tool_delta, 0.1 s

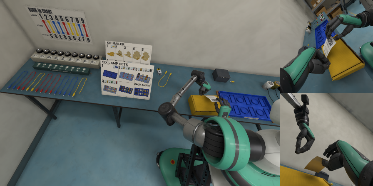R 608 783 499, 4 24 97, 12 -96 24, 15, tips 15 31 124, 21 61 125, 4 62 126, -13 62 122, -28 64 109. L 510 795 569, -1 100 -1, -100 -1 -2, 0, tips 14 -46 123, 21 -51 126, 5 -49 125, -12 -51 122, -28 -53 109. Base. Camera 1746, 4 82 58, 100 -5 0

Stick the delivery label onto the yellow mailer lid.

R518494501500500500499t500501501i500500500m500500500l501500500 L500500500t505475487i498517492m500506497r500500500l500500500
